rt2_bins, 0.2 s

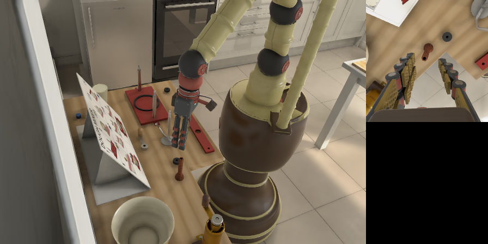R 367 419 185, 3 10 -99, -28 -95 -11, 42. Base. Camera 344 1164 912, 3 -75 -66, -99 -10 7

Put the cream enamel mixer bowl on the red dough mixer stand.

0 136 164 134 130 128 125 173 128 128 128
